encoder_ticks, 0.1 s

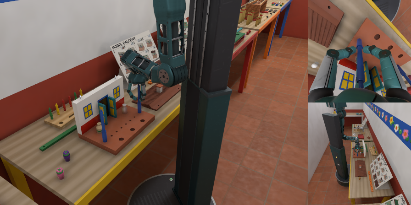R joints 69 -15 108 -37 -79 -109, 104 -237 122, 1 2 -100, 74 68 2, 21, tips 0 -19 152, 16 9 153, -16 9 152. Torso joints 842. Base. Camera 424 821 774, -30 -79 -53, -94 35 0
2832,1875,3273,1629,1150,809,21,0,-19,152,16,9,153,-16,9,152,842,0,0,2048

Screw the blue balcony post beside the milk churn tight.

2882,1831,3303,1722,1322,563,21,0,-19,152,16,9,153,-16,9,152,842,0,0,2048
